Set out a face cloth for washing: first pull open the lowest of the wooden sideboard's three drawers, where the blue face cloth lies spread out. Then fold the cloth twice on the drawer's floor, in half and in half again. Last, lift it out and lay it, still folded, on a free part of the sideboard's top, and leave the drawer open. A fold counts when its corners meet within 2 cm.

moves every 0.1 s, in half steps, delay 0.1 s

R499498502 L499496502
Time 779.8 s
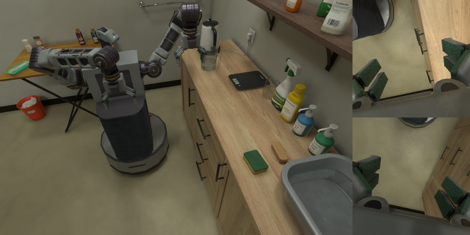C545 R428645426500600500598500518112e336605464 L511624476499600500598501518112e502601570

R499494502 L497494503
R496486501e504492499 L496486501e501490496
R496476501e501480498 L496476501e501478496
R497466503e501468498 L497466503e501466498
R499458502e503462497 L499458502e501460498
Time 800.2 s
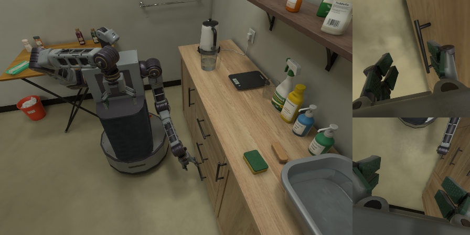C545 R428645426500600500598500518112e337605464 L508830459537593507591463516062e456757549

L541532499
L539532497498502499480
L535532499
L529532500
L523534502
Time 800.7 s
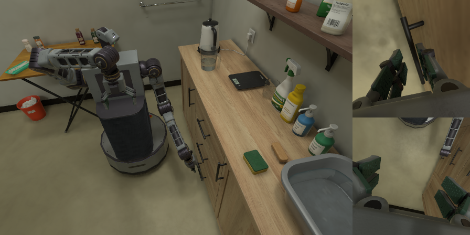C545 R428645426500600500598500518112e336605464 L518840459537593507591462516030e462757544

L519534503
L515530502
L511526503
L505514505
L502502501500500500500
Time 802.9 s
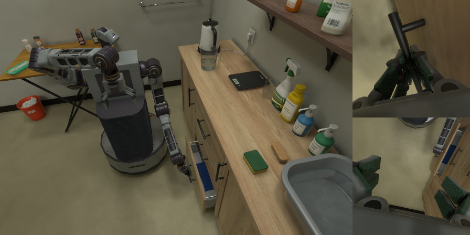C545 R428645426500600500598500518112e336605464 L500850455534594506592465516010e456757541

L396498483497500513500
L396498483497500513500
L396498483497500513500
L396500483497500513500e481500497
L398500485497500513500e487500497
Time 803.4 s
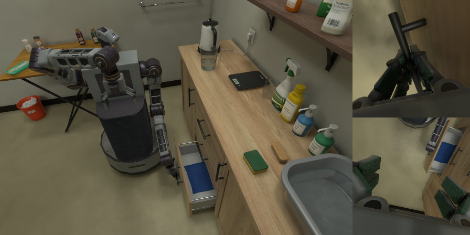C545 R428645426500600500598500518112e336605464 L476850450525597504595475517010e446757540

L409500488499500511500e493500496
L429500491498500509500e505500496
L449500496500500508500e516500498
L471500500500500506500e512500499
hold
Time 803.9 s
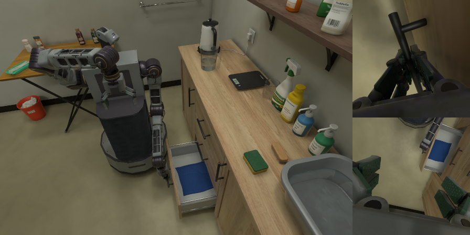C545 R428645426500600500598500518112e337605464 L460849447519598503597481517010e446757540

hold
hold
L485502506501500504514
L483500507
L490476507499500504500
L497442503497500505500
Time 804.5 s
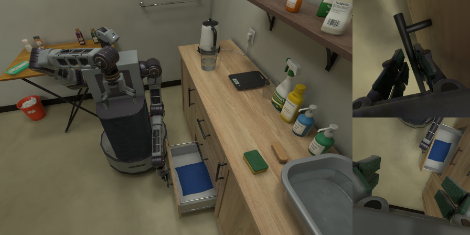C545 R428645426500600500598500518112e336605464 L458850448517599503597483517025e446757540

R499496502 L496412501498500507500
L498398501500500508500
L500392500499500511500
L500392500499500511500
L507394502499498511500
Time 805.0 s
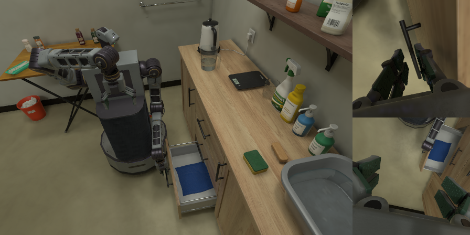C545 R428645426500600500598500518112e337605464 L458828448510600501598490517024e445758547

L513402503499496513509
L522436504500484508500
L528470503501470504513
L535492505501462502500
L541498505498462501508
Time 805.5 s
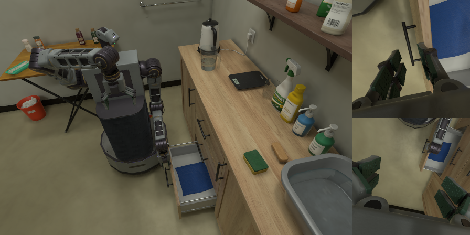C545 R428645426500600500598500518112e337605464 L462809449502600501596498529041e444757547

L543500505498462501500e504500493
L543500505500462500508e508500492
L543500507500464500500e503500489
L543502507500464500508e508500492
L543502507498462501500e508500492
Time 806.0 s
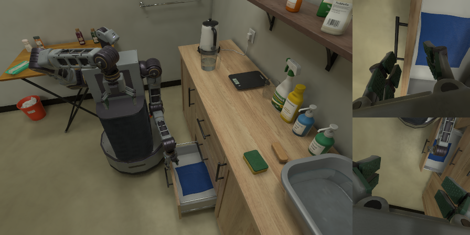C545 R428645426500600500598500518112e337605464 L474810450501600501580499560057e444757545

L545502506498462501508e506500490
L543502507498464501500e510500491
L543500505500464500508e509500489
L545500504500462500500
L543502505498462501509
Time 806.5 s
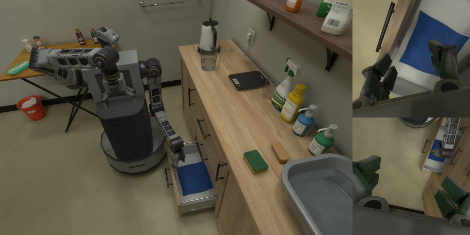C545 R428645426500600500598500518112e336605464 L486811452500600500555500584080e446757543

L539504506498464499500e510500491
L533508505499464498506e512500492
L524510504500462500500e510500493
L513510503498462501504e500500494
L507510502500464500500e501500498
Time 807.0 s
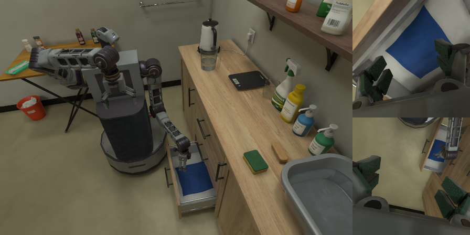C545 R428645426500600500598500518112e336605464 L495814452499600499522501598094e447757540

L504510501500464500504e506500500
L502512499499464498500e501500498
L501514502499464498504e498500499
L500514500500462500500e495500495
L500514500500462500504e501500496
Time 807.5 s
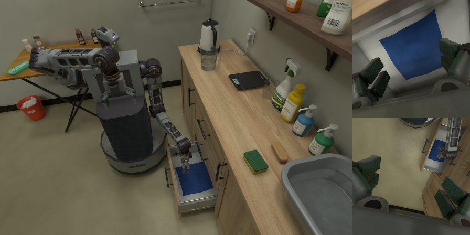C545 R428645426500600500598500518112e336605464 L496818453500600499488501599107e447757540

L498514501498466501500e506500500
L498512501498472501500e502500499
L500506500500480500500
L500502500500486500500
hold
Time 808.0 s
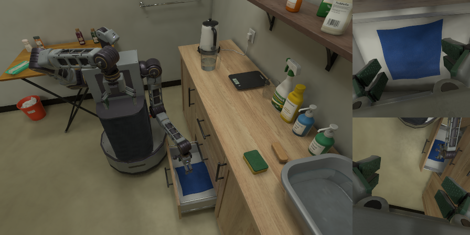C545 R428645426500600500598500518112e336605464 L496822453500600499460501592111e447757540

hold
L500496500499500498500
hold
hold
L511520503501504498500
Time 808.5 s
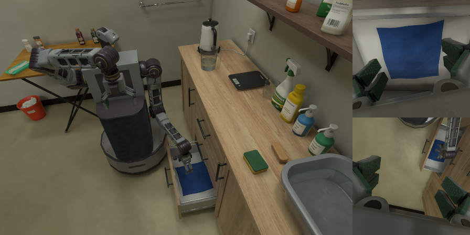C545 R428645426500600500598500518112e336605464 L497822453500600499457501591111e446757539

L524544506501510496500
L538566510502514493500
L545576512504516491500
L547582514504518486500
L549582511503518482500
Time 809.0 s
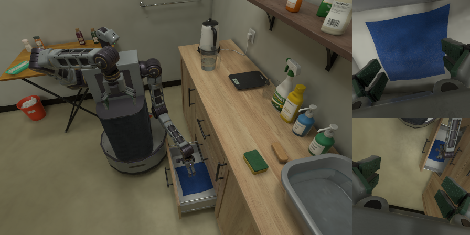C545 R428645426500600500598500518112e336605464 L504836454505600501466500594111e452757538

L544580510502516485500
L538578510503516489500
L529568506501512496500
L519554503500508500500
L511542503499506502500
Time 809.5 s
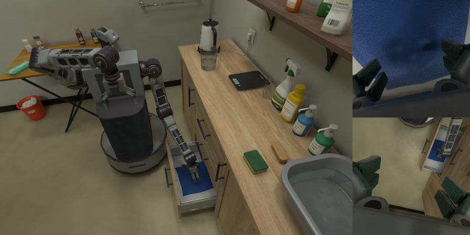C545 R428645426500600500598500518112e336605464 L514858457515599503480500598111e462756533

L507532502497502505500
L502516501
L500502500
hold
hold
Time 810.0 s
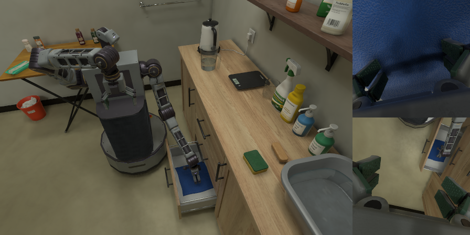C545 R428645426500600500598500518112e336605464 L516866457512599502482500598111e466754529

hold
L500502500
L500506500
L500508500
L501508502
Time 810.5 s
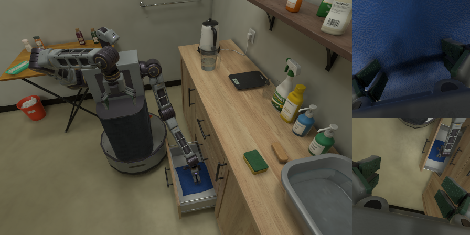C545 R428645426500600500598500518112e336605464 L516867457512599502482500598112e466754528

L500494500
hold
hold
hold
hold
hold
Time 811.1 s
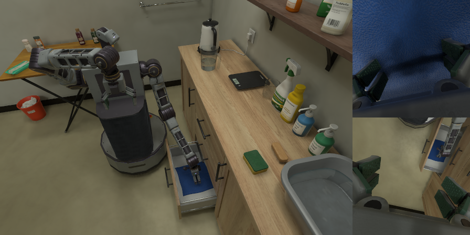C545 R428645426500600500598500518112e336605464 L516867457512599502482500598111e466754528

L503498510
L507498519499502498500
L514498529501502496500
L517496533501500496500
L518496536500500494500
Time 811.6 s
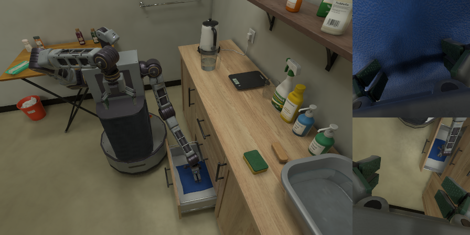C545 R428645426500600500598500518112e336605464 L518867461513599502483500599111e466755531

L517498539500500494500
L517496537501500496500
L517496533501500496500
L514498529501500496500
L510496522501500496500
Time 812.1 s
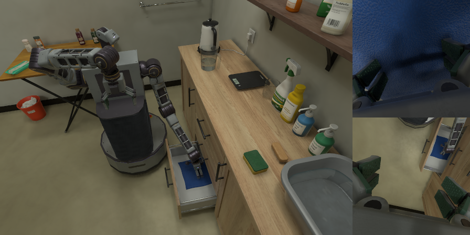C545 R428645426500600500598500518112e336605464 L523867470517598503483500598111e466756538

L504498515
L501498504
hold
hold
L487476485499500498490
